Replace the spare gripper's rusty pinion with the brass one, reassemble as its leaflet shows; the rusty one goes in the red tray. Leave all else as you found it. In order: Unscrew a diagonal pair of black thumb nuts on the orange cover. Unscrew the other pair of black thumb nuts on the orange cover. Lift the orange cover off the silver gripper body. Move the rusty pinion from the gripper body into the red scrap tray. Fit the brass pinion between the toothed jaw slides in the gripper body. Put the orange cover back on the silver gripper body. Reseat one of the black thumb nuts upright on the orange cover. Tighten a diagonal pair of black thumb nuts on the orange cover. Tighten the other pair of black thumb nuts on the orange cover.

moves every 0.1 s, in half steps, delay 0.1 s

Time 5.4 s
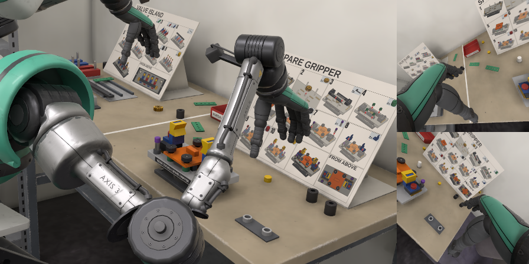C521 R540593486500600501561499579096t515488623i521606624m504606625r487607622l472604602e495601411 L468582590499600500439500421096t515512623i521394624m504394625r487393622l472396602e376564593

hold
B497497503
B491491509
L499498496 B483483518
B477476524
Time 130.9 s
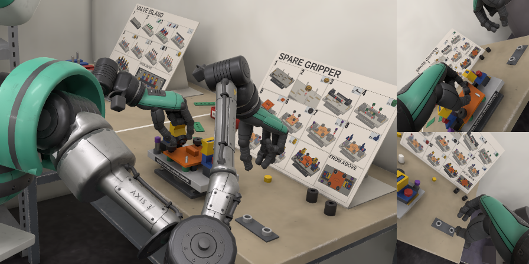C521 R535607494500600500581500558019t515530624i524564625m506564625r490540566l478539559e506607409 L497613533537591519408539495011t515472624i515437625m507455564r490457557l478459552e381601554

L501500496529524501500
L499500494529522501500
L499498494529522501500
L499500496529524501500
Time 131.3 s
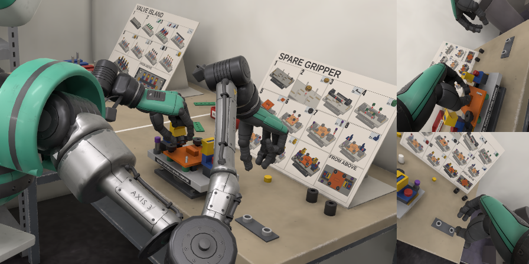C521 R535607494500600500581500558019t515530624i524564625m506564625r490540566l478539559e507607410 L498613532541586531409536519011t515472624i515437625m507455564r490457557l478459552e380596557

L499502496529524501500
L499500496529522501500
L499500496529522501500
L501500496528522499500
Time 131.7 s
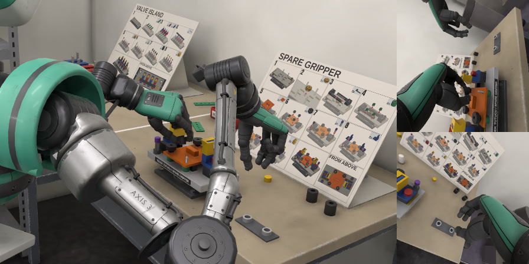C521 R535607494500600500581500558019t515530624i524564625m506564625r490540566l478539559e507607410 L498613532546578542414528542011t515472624i515437625m507455564r490457557l478459552e379592559

L499502496529524501500
L500504498529524501500
L502508500529522501500
L504514499529522501500
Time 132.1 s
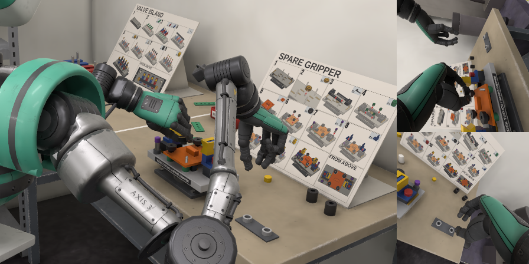C521 R535607494500600500581500558019t515530624i524564625m506564625r490540566l478539559e507607410 L498614532553569549422516561011t515472624i515437625m507455564r490457557l478459552e378587560

L506516499529524501500
L506520499529524501500e504474501
L506518499527520502500e504474501
L504512499516512501500
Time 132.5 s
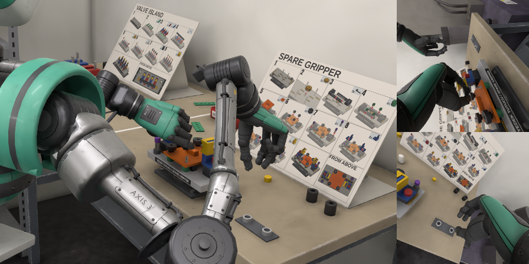C521 R535607494500600500581500558019t515530624i524564625m506564625r490540566l478539559e507607409 L500618532561558553434501575011t515472624i515437625m507455564r490457557l478459552e379582560

hold
hold
hold
L500508500499500492500
L500514500498500486500
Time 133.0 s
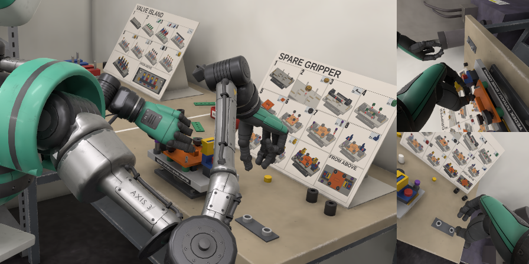C521 R535607494500600500581500558019t515530624i524564625m506564625r490540566l478539559e507607410 L500618532562557554435500576011t515472624i515437625m507455564r490457557l478459552e379583560

L498512500498500488500t501493498m500500501
Lt501494498i501505499
Lr500500501
L500500498
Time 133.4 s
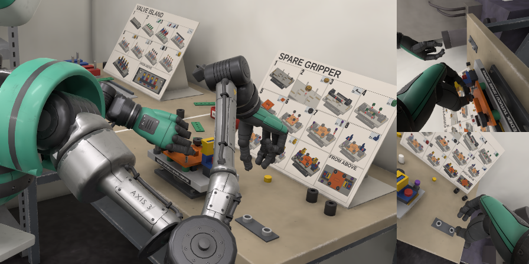C521 R535607494500600500581500558019t515530624i524564625m506564625r490540566l478539559e507607410 L500620532566553553435505576010t515471624i515436625m507455565r490457557l478459552e377588560

hold
L500502500
L500504502
L498506500
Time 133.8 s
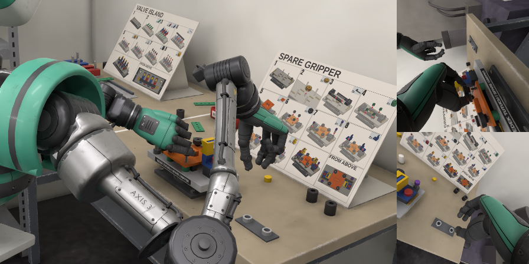C521 R535607494500600500581500558019t515530624i524564625m506564625r490540566l478539559e507607410 L500621532566553553435505576010t515471624i516436626m507455565r490458558l478459553e377589560

L498506500
L500506500
L500508500
L500508500
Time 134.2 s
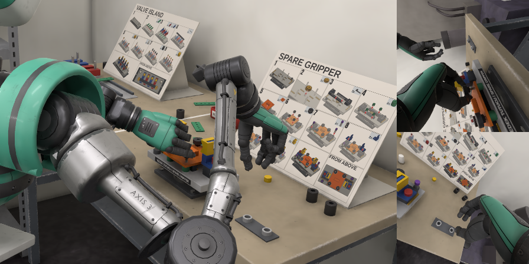C521 R535607494500600500581500558019t515530624i524564625m506564625r490540566l478539559e507607410 L500622532566553553435505576010t515471624i516436626m507455565r490458558l478459553e377589560

L500508500
L500506500
L500504500
L500504500
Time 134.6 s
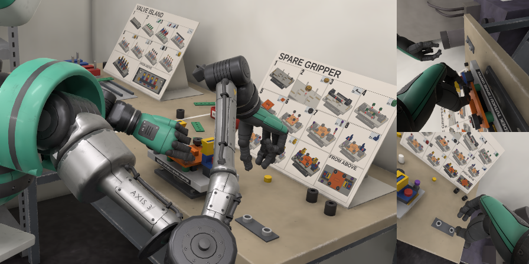C521 R535607494500600500581500558019t515530624i524564625m506564625r490540566l478539559e507607410 L500624532566553553435505576010t515471624i516436626m507455565r490458558l478459553e377591560

L500504500
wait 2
Lt500497499i500503499
Lt501500500i500501500
Lt500501500i500499500
Lt500502500i500498500
Lt500502500i500497500
Lt500503500i500497500
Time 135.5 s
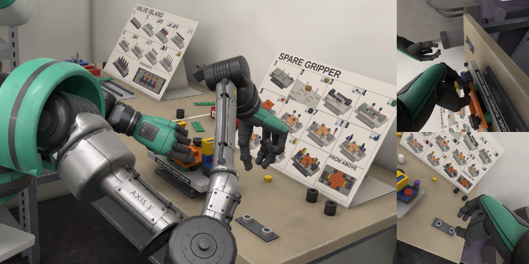C521 R535607494500600500581500558019t515530624i524564625m506564625r490540566l478539559e507607410 L500624532566553553435505576013t515473624i516434626m507455565r490458558l478459553e377591560

Lt500503500i500495500m500500502r500500502l500500502
Lm500501505
Lm500500506r500503504l501502503
Lm500500505r500502504l501502503
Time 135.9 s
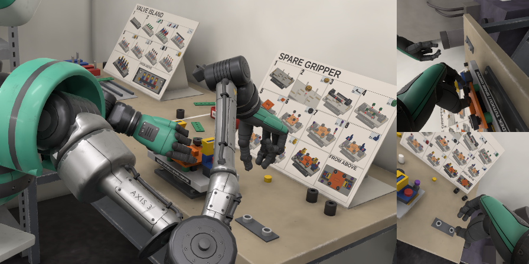C521 R535607494500600500581500558019t515530624i524564625m506564625r490540566l478539559e507607410 L500624532566553553435505576018t515476624i516429626m507456569r490458560l478459554e377591560

Lt500501501m500500504r500501504l500501504
Lr500500502l500500503
Lr500500502l500500502
Lm500500501
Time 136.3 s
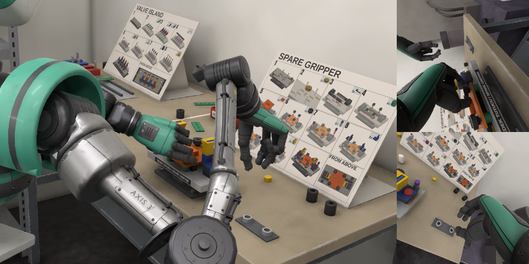C521 R535607494500600500581500558019t515530624i524564625m506564625r490540566l478539559e507607410 L500624532566553553435505576020t515477625i516429626m507456574r490460565l479461559e377591560

hold
L500492500
L500480498
L498466498496498501500
L495460497490492502500
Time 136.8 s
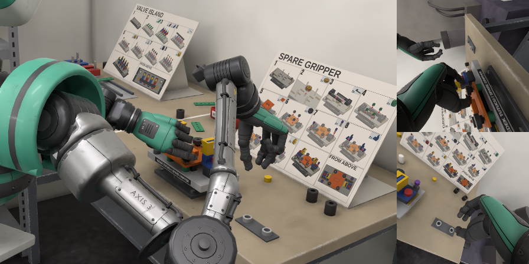C521 R535607494500600500581500558019t515530624i524564625m506564625r490540566l478539559e507607410 L500621532566554553435505576020t515477625i516429626m507456574r490460565l479461559e377589560

L493458495484486503500
L490456491480482503500
L493464493482484503500
L495482495490492502500
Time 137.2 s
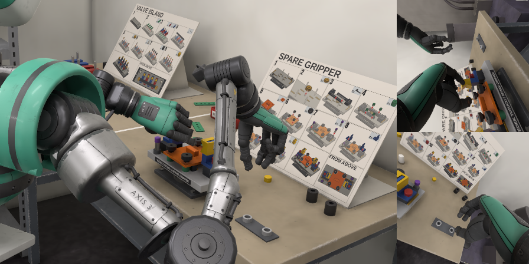C521 R535607494500600500581500558019t515530624i524564625m506564625r490540566l478539559e507607410 L499613531559561552427512568020t515477625i516429626m507456574r490460565l479461559e378588560

hold
hold
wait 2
R497496517500502502500t500497500i500503500m500503500 L498498500490490502500t500502500i499498500
R493494534501504504500t500491500i500509500m500509500 L494494503479480506500t500508500i499493500e506504497
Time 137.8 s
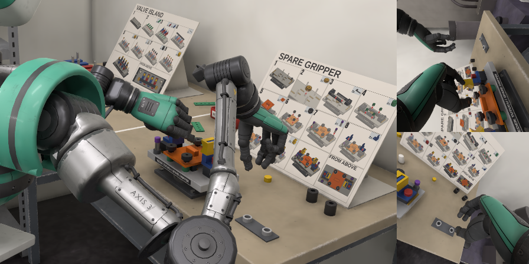C521 R535607495499600500581500558019t515530624i524564625m506564625r490540566l478539559e508606410 L498612530557563552426514565020t515477625i516429626m507456574r490460565l479461559e378588560

R492490548499504504500t500486500i500514500m500514500 L492492503474476504500t500513500i499488500
R489490557499506504500t501483500i500516500m500516500 L492494503474476504500t500517500i500484500
R488488561501506506500t501483500i500517500m500517500 L492496501474476504500t500518500i500483500
R486488563501508506500t500482500i500517500m500517500 L490494502474476504500t500518499i500483499
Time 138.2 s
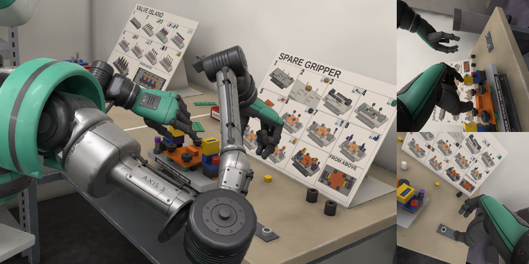C521 R533606504497600499583503555046t515516624i524578625m506578625r490540566l478539559e514597414 L496611531548573549416521550038t515490625i515416626m507456574r490460565l479461559e379589559

R486488563501508506500t500482500i500517500m500518500 L490494502474476504500
R488488563501508506500i500512500 L490494502474476504500
R486488565501506508500 L492494503475478506500
R486486565501506508500e504390548 L492494503475478506500
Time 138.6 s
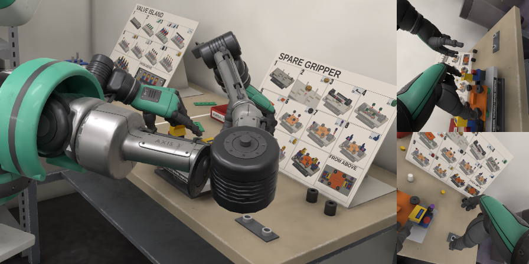C521 R530603518491600499587508549092t515493624i524600625m506600626r490540566l478539559e521567423 L494610531536584540407526527064t515507624i514400625m507456574r490460565l479461559e381592558

R488488563501506506500e497408555 L490496504474476504500
R486492563501508506500 L490494504474476504500
R486498565501508508500 L490496504474476504500
R488506565502508510500 L492494503474476504500
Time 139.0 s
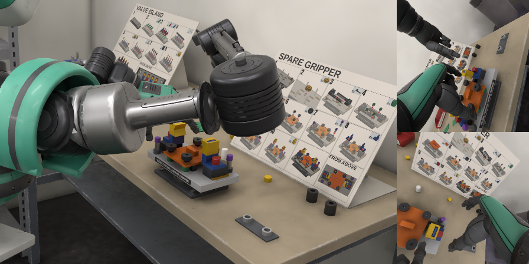C521 R527601532486599499589512544093t515493624i524601626m506601625r490540566l478539559e520548437 L492610531527592528404526506064t515507624i514400625m507456574r490460565l479461559e382594557

R488516563502510510500 L490496504475476506500e506500497
R489520559501510508500 L490494504477476506500
R489522557501510508500 L491494506476478504500
R490522552501510508500 L490496504474478504500
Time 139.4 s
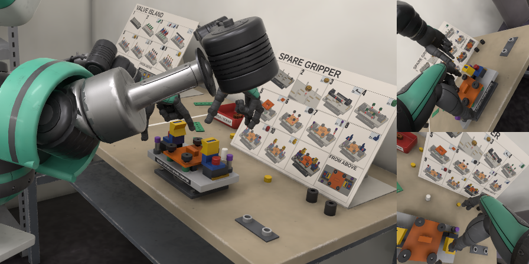C521 R525605545480598501591518538093t515493624i524601626m506601625r490540566l478539559e517542451 L489609532520597515404522484064t515507624i514400625m507456574r490460565l479461559e383595556

R491520546501508508500 L490496504474476504500
R494516539501506506500 L490496504474476504500
R495510531501506504500 L490496504475476506500
R495508521501504504500 L490496504477478506500
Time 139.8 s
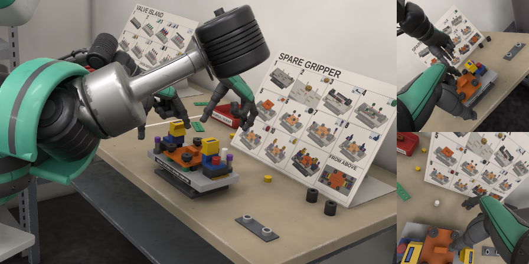C521 R523609555475597502592523533093t515493624i524601626m506601625r490540566l478539559e515541461 L487608532515599499408514464064t515507624i514400625m507456574r490460565l479461559e384597555

R498504511 L494498503486486502500
R499500504
hold
hold
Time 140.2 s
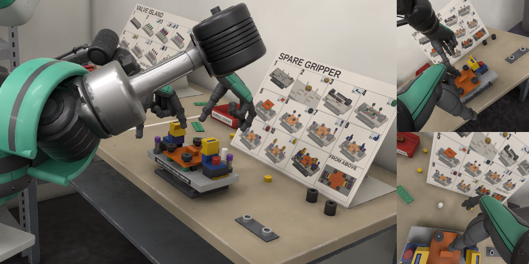C521 R522610558474596503592524532093t515493624i524601626m506601625r490540566l478539559e515541463 L486608532514599491411509455064t515507624i514400625m507456574r490460565l479461559e385597554

R498528498 L504526499
R494554499 L508552501
R494568501 L509566503
R496562501 L504562501
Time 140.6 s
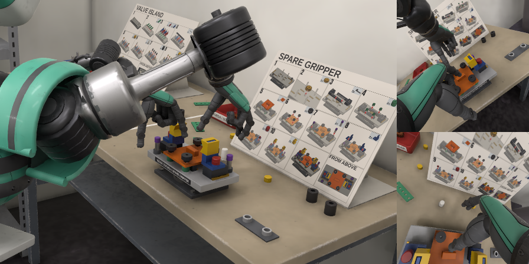C521 R521619557474596502592524532093t515493624i524601626m506601625r490540566l478539559e515544465 L488617532514599492411509455064t515507624i514400625m507456574r490460565l479461559e383602553

R498548498 L500548502e488516498
R496532501e503512508 L500530498500500500500
R489516508500500498500e499508516 L511514490
R483506517 L519506483
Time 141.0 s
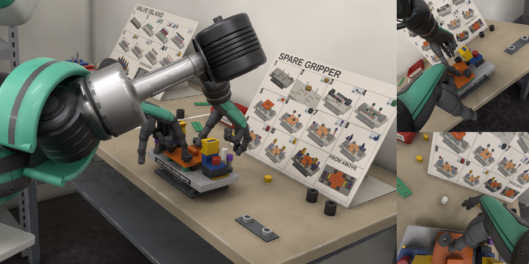C521 R520627558474597502592524532093t515493624i524601626m506601625r490540566l478539559e516546468 L489625532514599491411509455064t515507624i514400625m507456574r490460565l479461559e382604552

R484498527 L518500477
R487498533 L513498469i502500501
R496498537t509501501 L504498461
R510498537t514505503 L493500461i505506503
